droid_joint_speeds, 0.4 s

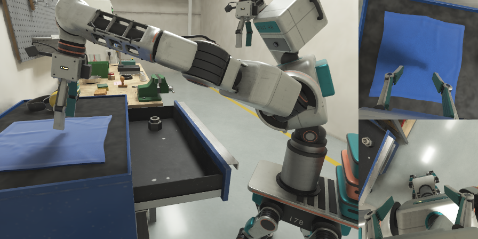R joints 165 1 -78 76 -91 141 -144, 361 44 1199, -6 0 -100, 0 -100 0, 144. L joints -21 124 49 45 -115 112 166, 652 745 1027, 19 17 -97, 66 -75 0, 90. Torso joints 130. Camera 80 1063 1248, 48 -80 -37, -85 -52 1

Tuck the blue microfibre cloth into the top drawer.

[0.00, 0.00, 0.00, 0.00, 0.00, 0.00, 0.00, 0.00, -0.11, -0.02, 0.02, -0.01, 0.06, -0.12, 0.07, 0.38, 0.000]
